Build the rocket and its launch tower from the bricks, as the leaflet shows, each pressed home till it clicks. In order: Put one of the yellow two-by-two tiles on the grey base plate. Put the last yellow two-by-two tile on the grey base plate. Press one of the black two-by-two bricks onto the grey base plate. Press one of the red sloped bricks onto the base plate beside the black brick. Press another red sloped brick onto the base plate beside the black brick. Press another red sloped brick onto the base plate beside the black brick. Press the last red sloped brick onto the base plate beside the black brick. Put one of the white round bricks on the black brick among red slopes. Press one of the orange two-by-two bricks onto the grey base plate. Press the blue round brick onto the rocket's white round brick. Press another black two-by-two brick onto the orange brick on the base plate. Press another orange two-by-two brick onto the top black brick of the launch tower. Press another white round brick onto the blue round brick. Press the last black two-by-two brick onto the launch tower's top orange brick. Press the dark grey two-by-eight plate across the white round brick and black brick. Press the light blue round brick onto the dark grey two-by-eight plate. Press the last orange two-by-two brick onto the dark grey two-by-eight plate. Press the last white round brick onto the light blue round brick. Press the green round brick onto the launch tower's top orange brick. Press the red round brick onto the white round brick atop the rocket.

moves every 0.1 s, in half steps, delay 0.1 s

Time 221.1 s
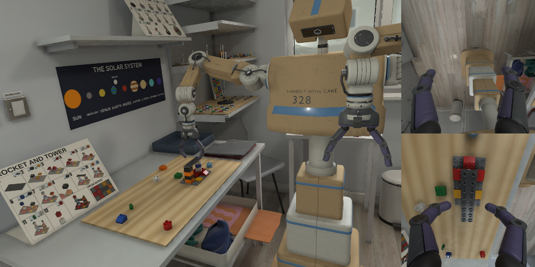C515 R481613561502600498588497452079t500453645i500548645e500504596 L602573425496600501413496549126t500575646i500426647e651497423

Rt500481499i500520500
Rt500492498
Rt500496499i500504499
hold
R495498506t500512501i500488500
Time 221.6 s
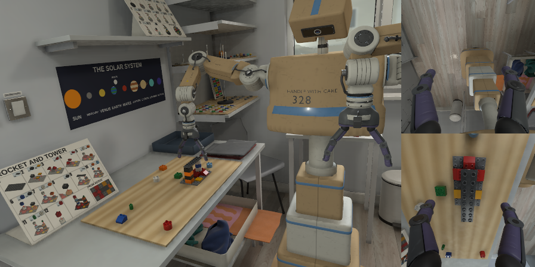C515 R481613561502600498588497452126t500426646i500574647e500504596 L602573425496600501413496549126t500575646i500426647e651497423

R479498516t500513500
R472500519t500510499i500489499
R476504518t500506499i500490499
R487504513t500505500i500489500
R495500506t500506500i500488500
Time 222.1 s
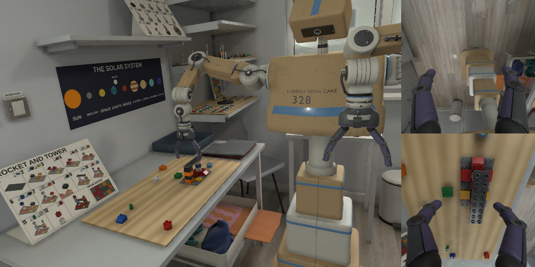C515 R475615564502600498588497452097t500442646i500555646e500505596 L601573425496600501413496549126t500575646i500426647e651497423

Rt500506500i500488500
Rt500507500i500488500
Rt500508500i500488500
Rt500508500i500488500
Rt500508500i500488500
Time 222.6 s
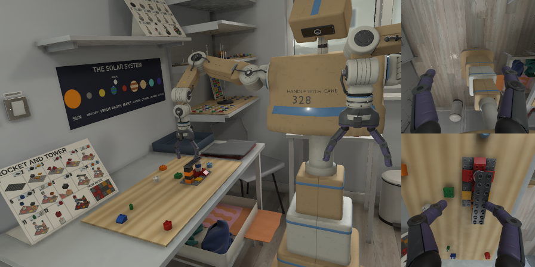C515 R475615564502600498588497452071t500452646i500539647e500505596 L602573425496600501413496549126t500575646i500426647e651497423

Rt500508500i500494500
Rt500508500i500495500
Rt500511500i500496500
Rt500512500
Rt500503499i500494499
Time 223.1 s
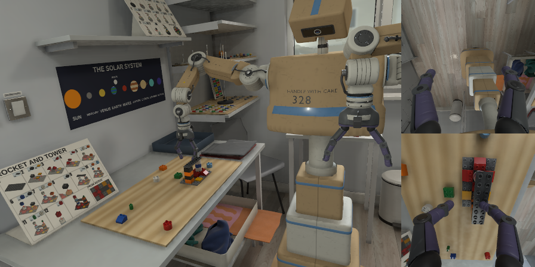C515 R475615564502600498588497452044t500468646i500528647e500505596 L602573425496600501413496549126t500575646i500426647e651497423

Rt500504500i500499500
Rt500503499i500496499
R503500500t500506499i500494499
R503504500t500501500i500501500
R503508500
